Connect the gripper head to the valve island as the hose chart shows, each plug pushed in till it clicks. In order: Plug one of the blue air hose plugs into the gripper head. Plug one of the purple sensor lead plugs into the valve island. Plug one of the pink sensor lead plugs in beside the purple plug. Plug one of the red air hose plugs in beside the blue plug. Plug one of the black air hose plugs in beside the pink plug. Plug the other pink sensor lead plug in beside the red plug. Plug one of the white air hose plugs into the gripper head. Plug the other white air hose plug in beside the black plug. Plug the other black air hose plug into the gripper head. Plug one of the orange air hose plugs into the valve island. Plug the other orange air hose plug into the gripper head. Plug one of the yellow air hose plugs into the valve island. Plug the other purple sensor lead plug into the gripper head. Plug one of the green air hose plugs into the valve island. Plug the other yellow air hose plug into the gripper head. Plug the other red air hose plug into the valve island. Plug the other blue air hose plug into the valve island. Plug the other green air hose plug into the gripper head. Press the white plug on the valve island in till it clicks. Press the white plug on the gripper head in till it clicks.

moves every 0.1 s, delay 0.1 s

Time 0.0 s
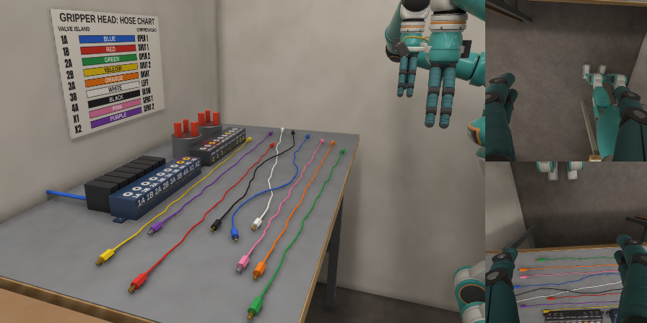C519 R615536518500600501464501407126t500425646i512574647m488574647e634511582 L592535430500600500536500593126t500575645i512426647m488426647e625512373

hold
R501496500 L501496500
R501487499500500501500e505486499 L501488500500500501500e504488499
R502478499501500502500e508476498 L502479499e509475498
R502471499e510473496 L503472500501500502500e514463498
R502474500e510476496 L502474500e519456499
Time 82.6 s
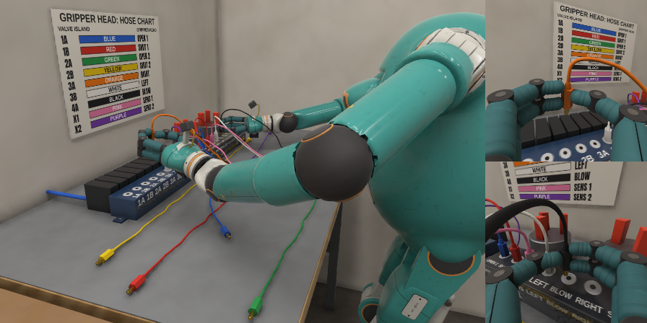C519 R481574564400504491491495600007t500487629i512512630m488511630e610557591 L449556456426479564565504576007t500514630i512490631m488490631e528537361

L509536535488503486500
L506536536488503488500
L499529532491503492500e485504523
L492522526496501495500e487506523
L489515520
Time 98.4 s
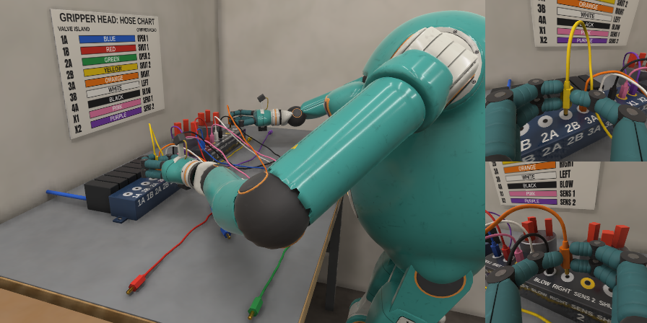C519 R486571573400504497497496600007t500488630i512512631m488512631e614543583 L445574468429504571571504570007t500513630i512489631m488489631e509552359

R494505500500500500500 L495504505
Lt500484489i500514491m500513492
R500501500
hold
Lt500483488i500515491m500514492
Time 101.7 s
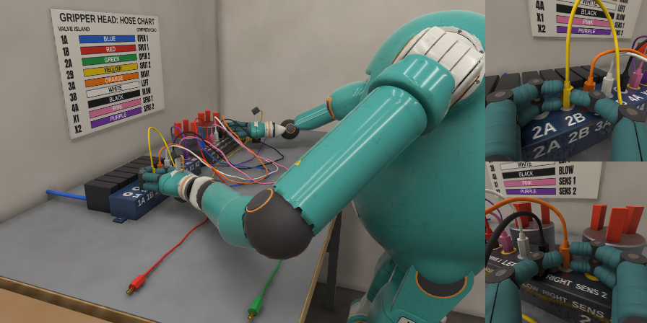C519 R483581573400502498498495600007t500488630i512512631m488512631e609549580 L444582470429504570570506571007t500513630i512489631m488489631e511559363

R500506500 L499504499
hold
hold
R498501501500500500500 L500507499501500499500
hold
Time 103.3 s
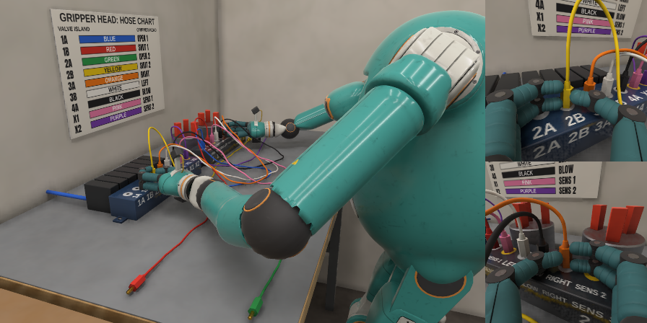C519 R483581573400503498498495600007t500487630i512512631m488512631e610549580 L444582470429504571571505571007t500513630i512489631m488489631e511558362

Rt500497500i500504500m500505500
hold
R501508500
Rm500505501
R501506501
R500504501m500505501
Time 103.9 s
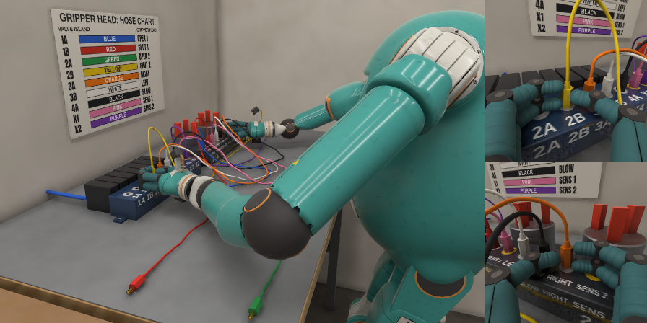C519 R483581573400503498497495600015t500484630i512516631m488514630e610549580 L444582470429504571571505571007t500513630i512489631m488489631e511558362

R500502501
R500500501
hold
R500500500m500502501
hold
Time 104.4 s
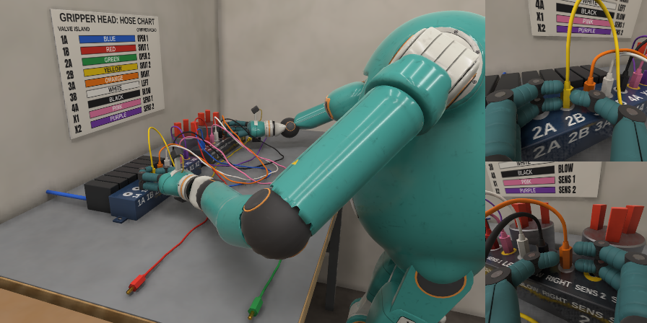C519 R483580573400504498497496600017t500483630i512516631m488518631e610548580 L444582470429504571571505571007t500513630i512489631m488489631e511558362

Rm500500501
Rm500498500
Rm500497500
Ri500499500
R498500499i500499499m500498499
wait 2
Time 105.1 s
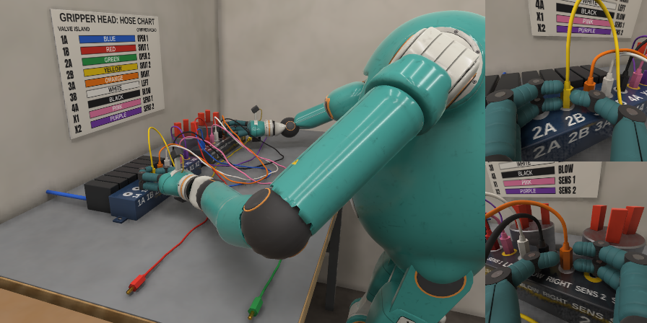C519 R483580573400504497497496600015t500483630i512515630m488516630e610548580 L444582470429504571571505571007t500513630i512489631m488489631e511558362

Ri500499500m500499500
Rt500505500i500495500m500495500
hold
Ri500495500m500495500
Rt500502497i500497498m500497498
R499501500
Ri500498498
Rt500502499m500498499
Ri500497499
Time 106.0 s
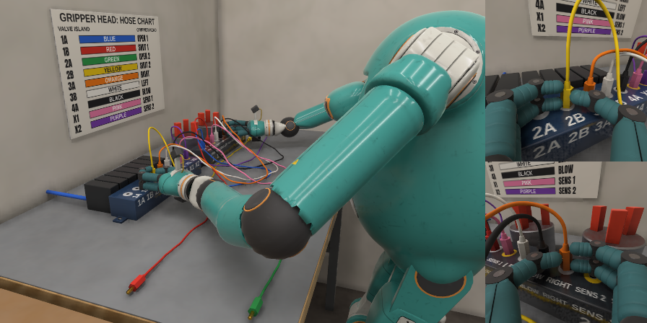C519 R483580573400504497497496600008t500487629i512512631m488512630e610548580 L444582470429504571571505571007t500513630i512489631m488489631e511558362

Rt500503499m500497499
Rt500504499
Ri500496498m500496498
Rt500505498i500495497m500495498
Ri500494497
Rm500494498
Rt500506497i500493496m500494497
hold
Rt500507496m500493496
hold
Rt500508495i500492495m500492496
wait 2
R499506500t500509495i500490495m500491496
R499510499
R500515499t500511494i500490494m500490495
R500519499
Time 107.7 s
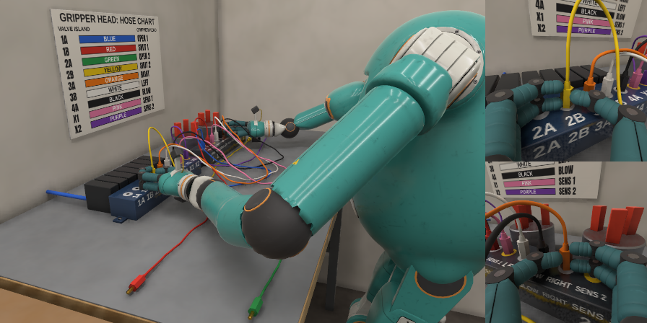C519 R483580573400503498498496600007t500487629i512512631m488512630e610549580 L444582470429504571571505571007t500513630i512489631m488489631e511558362

R500519500t500512493i500489494
hold
R500514500t500513492m500489494
R500510499
R500507499t500514491i500488493m500488494
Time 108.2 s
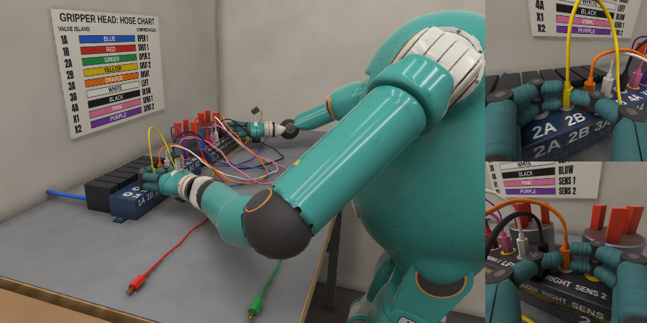C519 R483581573400503498498495600007t500487629i512512631m488512630e609549580 L444582470429504571571505571007t500513630i512489631m488489631e511558363

R500506499
hold
Rt500515490i500487492m500487493
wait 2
R499505500t500508495i500492496m500493496 Lt500491494i500508496m500507496
R500504500t500499500i500499500m500499500 L500505499t500500499i500501500m500501500
R502503500t500498500i500501500m500501500 L501504498t500502500i500499500m500499500
R504501500t500497500i500503500m500503500 L504502496t500503500i500497500m500497500
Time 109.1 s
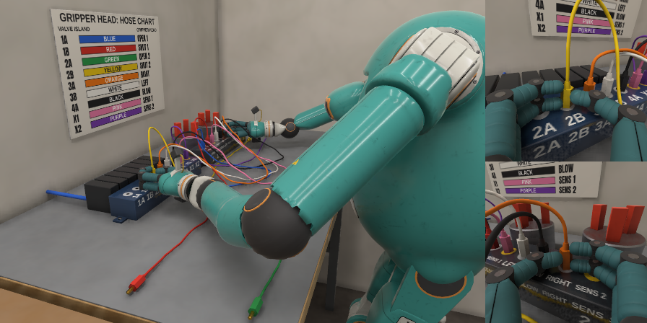C519 R483580573400504498497495600008t500487629i512512631m488512631e610549580 L444582470429504571571505571007t500513630i512489631m488489631e511558362

R510499500t500496500i500504500m500504500 L508500491500500499500t500504500i500495500m500495500
R516496502500500498500t500495500i500505500m500505500 L513497486499501499500t500505500i500493500m500493500
R520493506500499495500m500505500 L517494479496505498500i500495499m500493499
R522491510501498490500t500498500m500503500 L520491473491510497500m500497499
R521491516502497483500m500501500e515454514 L522491466484517496500
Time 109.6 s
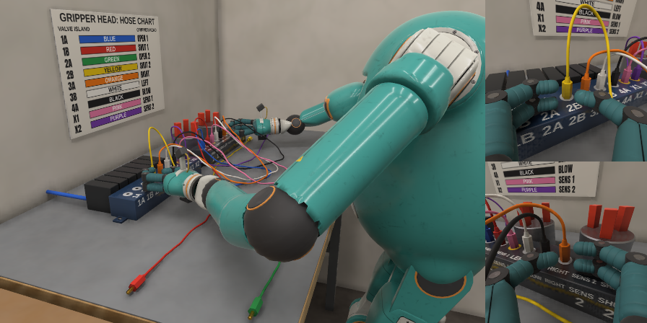C519 R489578575400508497497496600018t500482629i512517631m488517631e616544582 L449580463432508573573506568019t500519630i512483631m488482631e512553354

R519490520503495478500e507443514 L523490462479522494500t500500499m500501500
R517489523503494474500e501439510 L524490458475525493500
R517491525503495472500e498447506 L525490456473527493500t500499500
R517491526503495472500e495460502 L524490455473528492500e512439485
R517491526503494472500 L523490455473528492500
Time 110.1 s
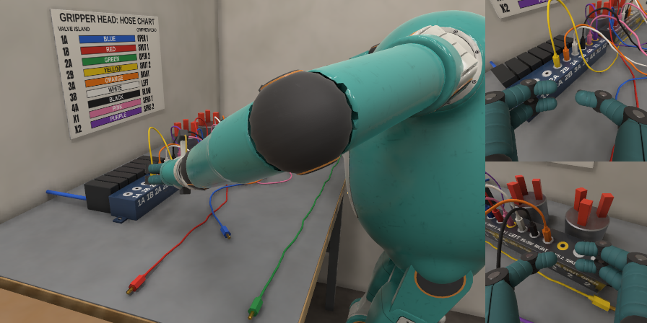C519 R500574585412547490486494599020t500481629i512518631m488518631e620516588 L462575442466544583594517530021t500519629i512482631m488482630e514514336

R517492526504493472500 L523492453472527492500
R517495527505492473500 L523493453472526493500
R518500527507487475500 L525497451473521495500
R519506528509482478500 L527502449475516497500
R520512528511476481500 L530509446477510500500
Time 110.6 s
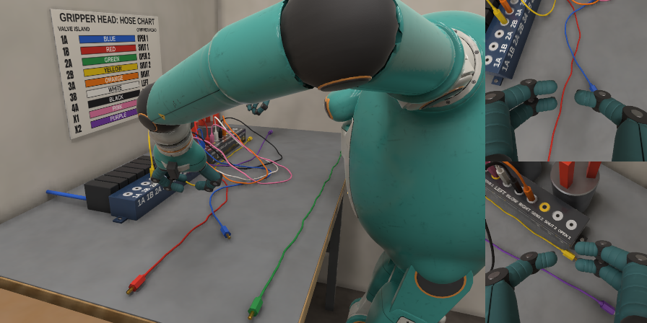C519 R512571602451586485464496593020t500481629i512518631m488518631e610509588 L478571413509585553597504476020t500519630i512482631m488482630e522496331

R520517529513471484500 L533515442478505503500
R521519529514468485500 L534518440480502504500
R521520529514468485500 L534519441481501505500
R519520528513470486500 L532520445482500505500
R517520525511473487500 L529519451484500505500
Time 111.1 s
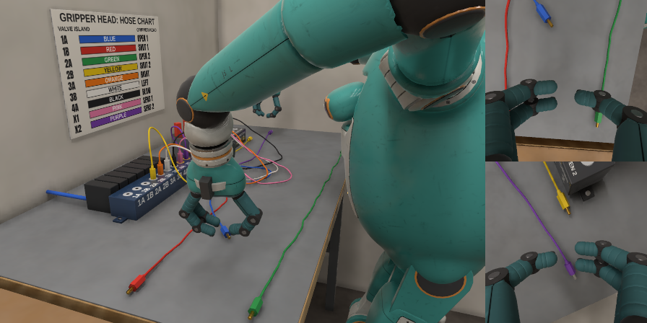C519 R524579618485598490419494558020t500481629i512518631m488518631e596514587 L496579380506598517595500469020t500519630i512482631m488482630e541484325

R513519519509479490500 L522517462487500504500
R508516512506486494500 L514515475491500502500
R505512507504493497500 L508511487
R501508502502497498500 L503507495498500500500
L501504499
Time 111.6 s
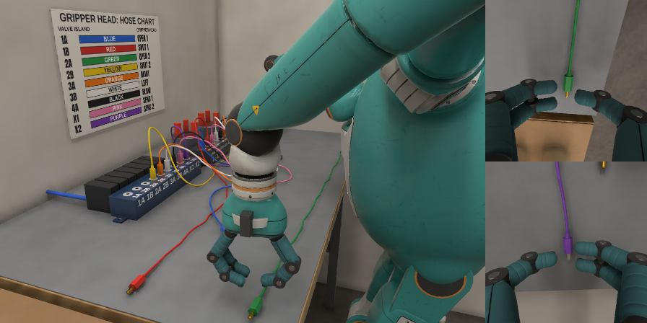C519 R530587626500600499405500532020t500481629i512518631m488518631e592517586 L505586365501600500595499469020t500519630i512482631m488482630e546481324

R500502500
hold
hold
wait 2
L500499500
R501500500 L500498500
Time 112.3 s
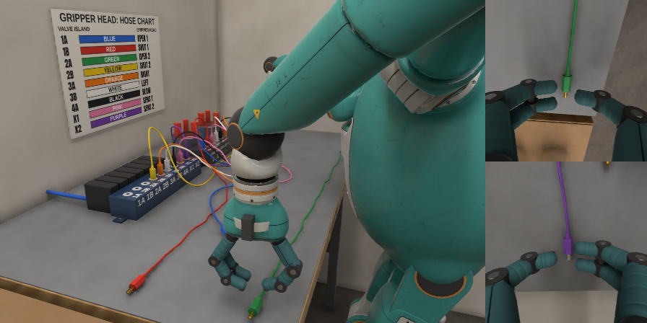C519 R530588626500600500405500532020t500481629i512518631m488518631e592517586 L505587364501600499595499469020t500519630i512482631m488482630e545481324

L500498500
hold
hold
R499507500e498500500 L500505500500501500500
R497514500e495504498 L501511500
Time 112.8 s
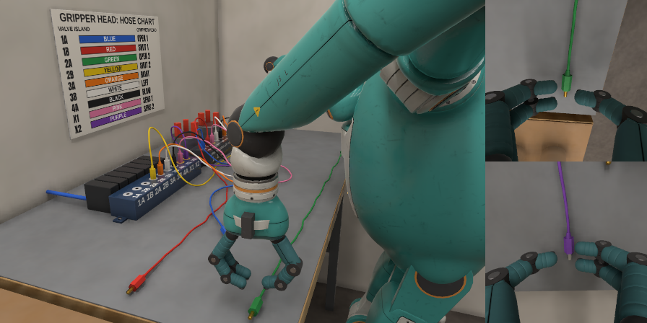C519 R530588626500600500405500532020t500481629i512518631m488518631e592517586 L505586365500600499595499469020t500519630i512482631m488482630e546481324

R497520500500501501500e494509498 L501517500501502500500
R497520501 L501518500501503501500
R499516500 L501517500
R500509500 L501514500
L500509501
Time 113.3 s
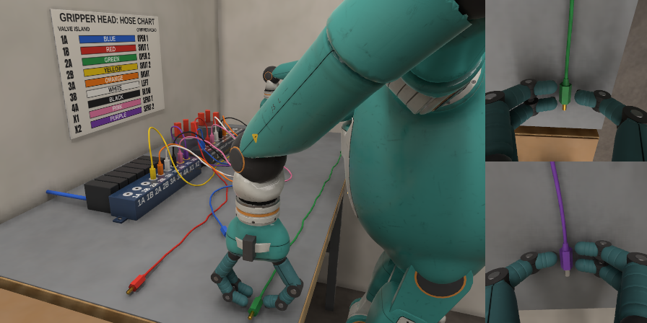C519 R529597626500600500405500533020t500481629i512518631m488518631e589521585 L505596364500600500594500465020t500519630i512482631m488482630e541486324

hold
L500501500
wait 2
Rt500505501i500495500m500496500 Lt500496500i500504500m500504500
Rt500505501m500495500 Li500505500m500505500
Rt500505500i500494500m500495500 Lt500496500i500505500
Rt500504500i500494500m500495500 Lt500497500i500505500m500505500
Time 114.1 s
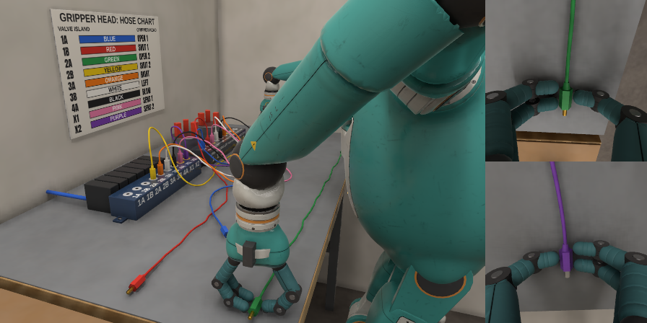C519 R529597626499600500405500533013t500485630i512514631m488515631e589521585 L505597365500600500594500465013t500516630i512485631m488485630e540486324

Rt500501498i500497498m500497498 Lt500501500i500501500m500501500
Rt500508494i500493495m500493496 Lt500495496i500505497m500505497
R500499500t500514489i500488491m500488492 L500499500t500489492i500509494m500509494
R500495499t500515489i500488492m500488493 L500495500t500484489i500513492m500513492
R499490499500502501500t500514491i500487493 L498490502502499500500t500488492i500510494m500510495
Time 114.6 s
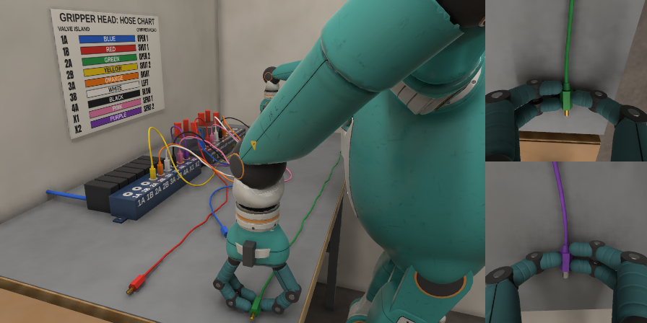C519 R529597626500600500405500533008t500487628i512512630m488512629e590521585 L505596365500600500594500465008t500513628i512488630m488488629e541486324

R497482496498507503500t500515491m500488494 L493482510506495500500t500486492i500512494m500512495
R494477491496512505500i500486493 L487476519511491500500t500485491i500513493m500513494
R491475486493520508500i500486492 L479473531518486500500i500514493
R487475481491528511500 L472472542525480500500t500485490i500514492m500514493
R485475478489533514500 L467472550529476500500
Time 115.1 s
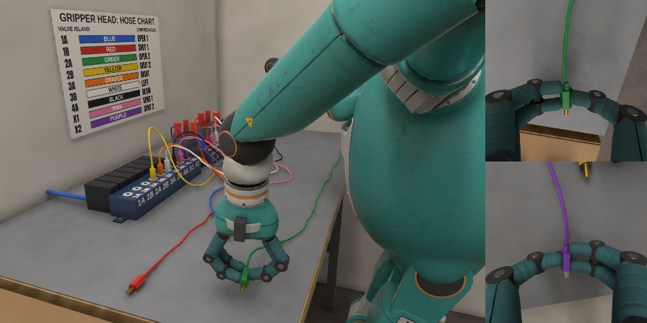C519 R525586621489599494417494555007t500488628i512512631m488512630e597515587 L498585376498598521598506483007t500513629i512488631m488488630e544483324

R484475475488536515500 L465472555532475501500
R484475474488537516500e531483504 L465474556532475502500
R484477475488534516500e529482502 L466478552530477502500
R488484481491524513500 L475487540522484503500
R491491487494514511500 L483494527514490504500
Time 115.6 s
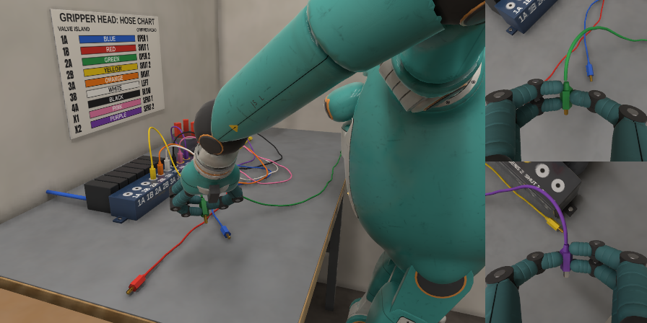C519 R516573607457590492469493595007t500488628i512512631m488512630e612508588 L479571406476572564595505531007t500513629i512489631m488489630e537488325

R493495490496509510500 L488496521510493503500
R494495491496508509500 L489497520509494503500
R494495491497507508500 L489497520509494504500
R494496491497506509500 L489499519508494504500
R494498490498504510500 L490500517507495504500
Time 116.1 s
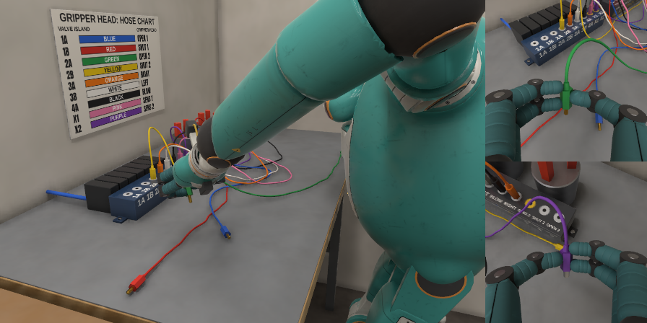C519 R512569602441581495486496599007t500488628i512512631m488512630e618505588 L472569417462558572590505543007t500513629i512489631m488489630e531494326

R495499490498502511500 L490500516507496504500e493525497
R494499491499502511500 L490500516507496504500
R494499491499502511500t500514491i500485490m500487493 L490500516507495504500
R494501491499501511500 L489500517507495505500
R493501489499501515500 L487501521508495506500e486526507
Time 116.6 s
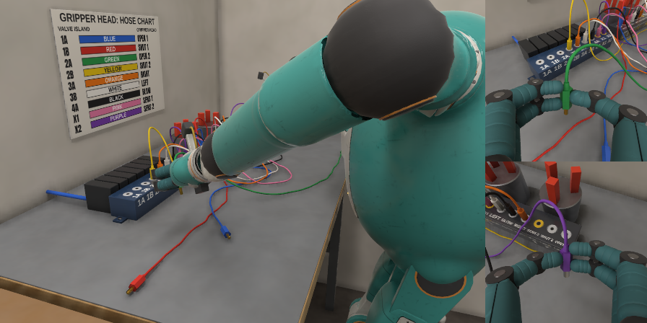C519 R508568597426567496492497600007t500488628i512512631m488512630e622505588 L466569426452545575586505551007t500513629i512489631m488489630e527508327

R487501480499501525500 L478501534512492509500e476541517
R483503474499501532500 L471501546516489512500e472562526
R480505474499501533500 L470504548517488512500
R479506477499501530500 L471505545515489511500
R478507482499500524500 L473507538511492508500
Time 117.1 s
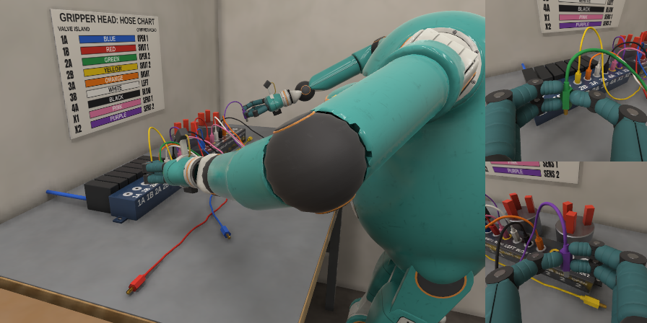C519 R499569586403524497496496600007t500488628i512511631m488512630e621521588 L452570448434515574575505566007t500513629i512489631m488489630e514539341

R478510488499500516500 L477510530507495505500
R479511493 L481511521504497503500
R482510497500500503500 L485510515
R487507499 L491507509
R493505500 L495505505t500485491i500514491m500514492
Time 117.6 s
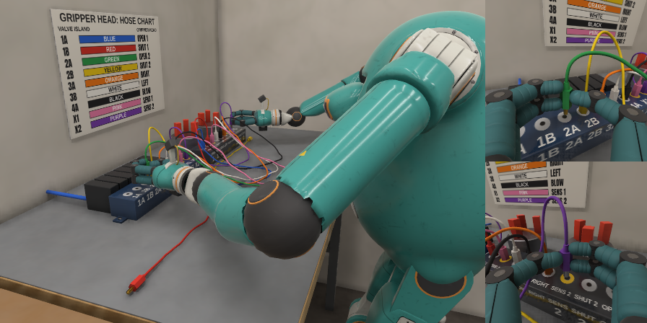C519 R488573581400503497497496600007t500488629i512511631m488512630e612536585 L441575461429504570570504571007t500513629i512489631m488488630e512553355

R497502500
R500501500500501499500
Rt500516489i500485491m500485492
hold
hold
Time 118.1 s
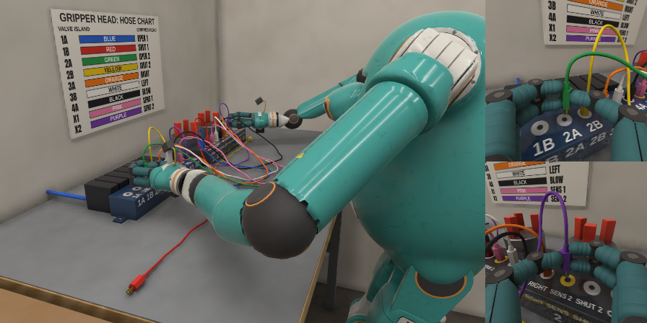C519 R487574581400504498498496600007t500488629i512511631m488512630e612537585 L441576462429504570570504571007t500513629i512489631m488489630e512553355

R499502501 L500502500
R499504501501500499500 L499503499
R499506501 L499505499
R499506501 L499506499
R499507500501500500500 L500506500
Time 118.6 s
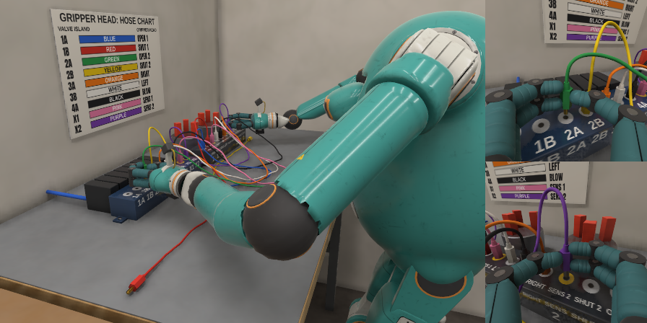C519 R486576581400505498498495600007t500488629i512511631m488512630e611538585 L440577462429504570570504571007t500513629i512489631m488489630e512555356

R499506500 L500504501
R500506500 L500505501
R500505500 L499506500
R500505500 L500506500
L500505500
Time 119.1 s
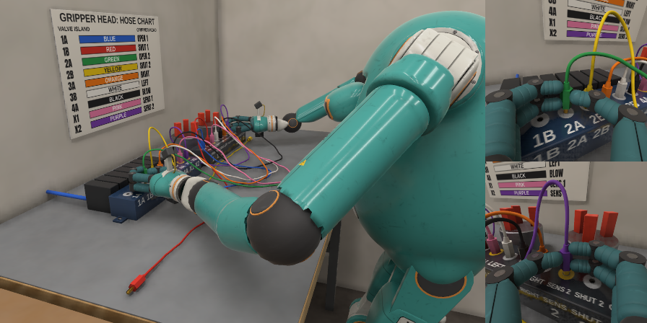C519 R486578581400504498498494600007t500488629i512511631m488512630e610539584 L440579462429504570570504571007t500513629i512489631m488489630e513557357

hold
L500502500
hold
hold
R500507500 L500507500
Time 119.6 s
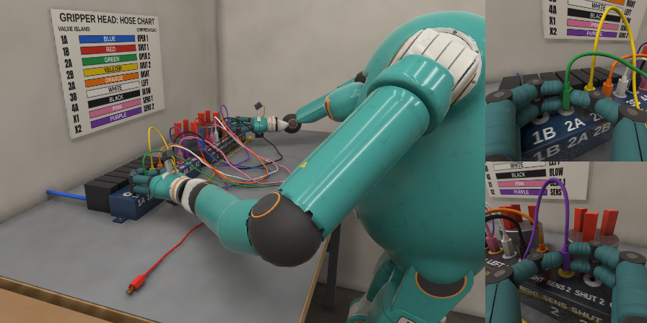C519 R486579581400504498498494600007t500488629i512511631m488512630e610540584 L440580462429504570570504571007t500513629i512489631m488489630e513557357

R500512500 L500513500
R500516501 L500516500
R500519501 L500518500
R500516500 L499516500t500484489
hold
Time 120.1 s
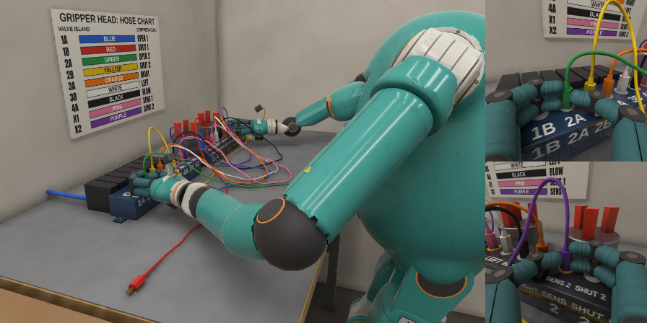C519 R486580581400502498498494600007t500488629i512511631m488512630e609541583 L441582462429503570570505571007t500513629i512489631m488489630e515559358

R500512500 L499512499
R500508500 L500509499
R500506500 L500507500
R500504500 L500505500
hold
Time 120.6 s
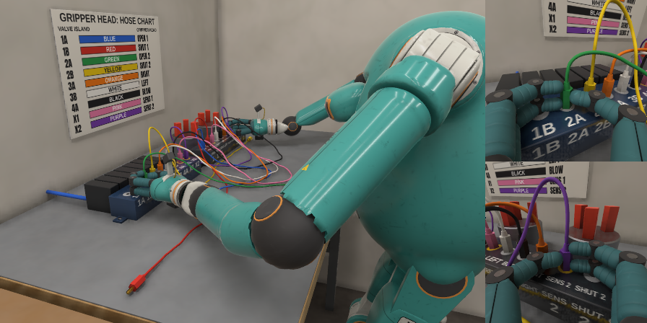C519 R486580581400504498498494600007t500488629i512511631m488512631e609541583 L440582462429504570570505571007t500513629i512489631m488489630e514559358

R500504500
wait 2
R500503500t500509495i500492496m500492496 L500504499t500492495i500507496m500507496
R501502500t500500499i500499500m500499500 L500503499t500499500i500501500m500501500
R502501500t500498500i500501500m500501500 L501502498t500502500i500498500m500499500
R505500500t500497500i500503500m500503500 L503500496t500503500i500497500m500497500
R511497500500500499500t500496500i500504500m500504500 L508498492t500504500i500496500m500496500
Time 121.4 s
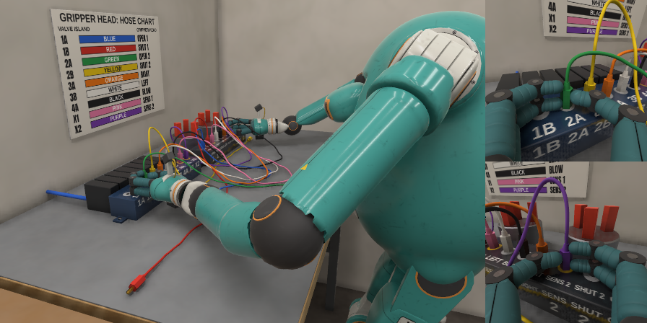C519 R487580581400504498498494600009t500486629i512512632m488512631e611540584 L441582461429504570570505571009t500514630i512488631m488488631e514558356

R516494501500499498500t500496500i500506499m500505500 L512495487500501499500t500505500i500495500m500494500
R521491504500499494500 L513492480498505498500t500503500i500496500
R523488508500499490500i500503499e519464508 L512491475495508498500
R522487511500499485500 L509492471493512497500m500499500
R519487512500498482500 L507491471492515496500
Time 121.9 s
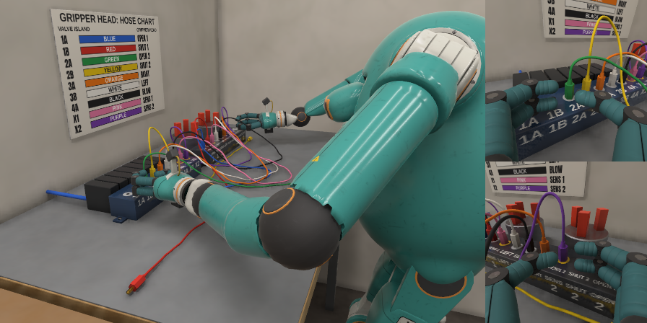C519 R497575584401516497496495600019t500482629i512518631m488517631e620525587 L447578451435509575576506565019t500519630i512483631m488482631e518547343

R515489510500498483500t500499501 L505494474492513495500
R510493508501498487500 L502496480494509496500
R506498505502497490500 L500498485495507498500
R504499505502497492500 L501499488496507498500
R504497505501497493500 L501498489497506498500
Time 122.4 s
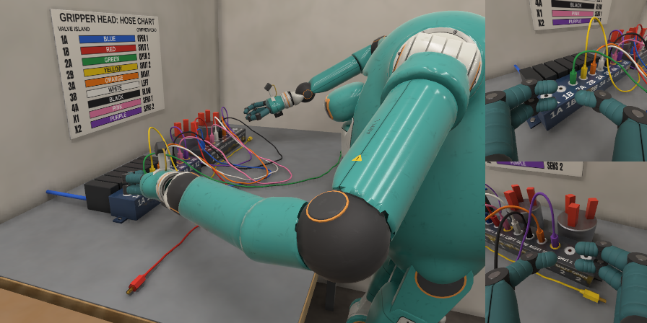C519 R503571588408539494491494599020t500481630i512518631m488518631e622511588 L449575440451522584587507549020t500519630i512482631m488482631e526549336

R505498505501498492500 L501498489496506498500
R505498505501498492500 L501497489496506498500
R505500504502497492500 L501497488496507498500
R504501504503495492500 L501497486496507498500
R503503505504493491500 L501497485495508497500
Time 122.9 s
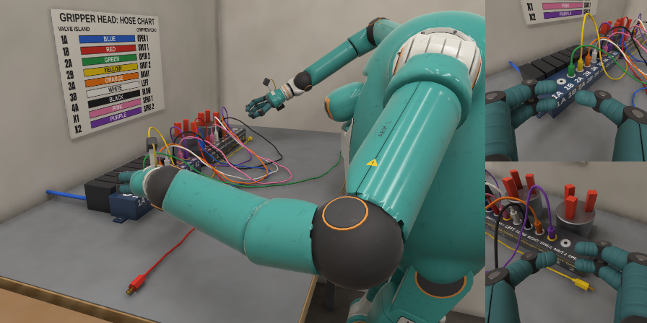C519 R506570591415551491485492599020t500481630i512518631m488518631e616497587 L449573434462530588592506538020t500519630i512482631m488482631e528549335

R502504505504492491500e484482496 L501497485495508497500
R502503505505493491500e486487497 L501497486495508498500
R503504505505493490500 L502496485494508498500
R502507506508487487500 L503498477489511496500
R501508509513480482500 L503497466482516496500
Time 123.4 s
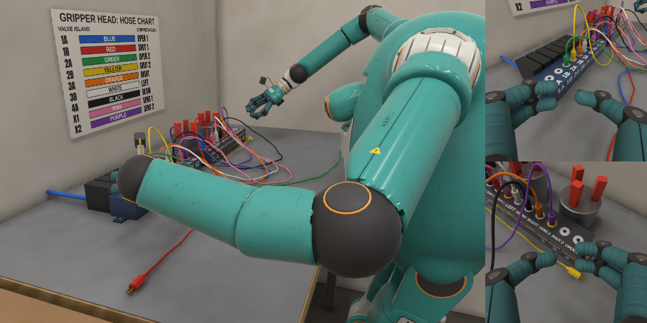C519 R508572594428567484468487594020t500481630i512518631m488518631e605486584 L451571424479542588598504521020t500519630i512482631m488482631e525541333

R500511512516475479500 L504503458474518498500
R500511512515476481500 L505509455468516500500
R500508507509486488500 L504509467475510501500
L502504486489504500500
R501501500
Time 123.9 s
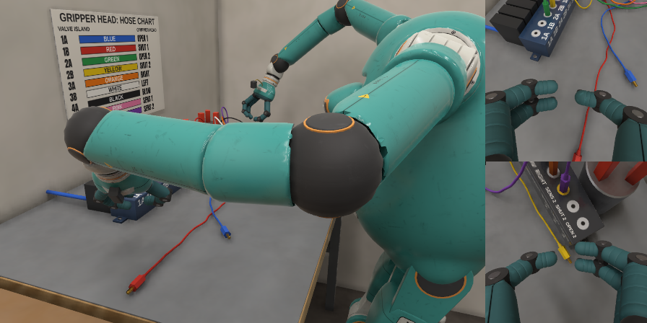C519 R509576599456588481434483573020t500481630i512518631m488518631e587481580 L453573404500576565600505494020t500519630i512482631m488482631e520526332

hold
hold
hold
L500499500
L500498500
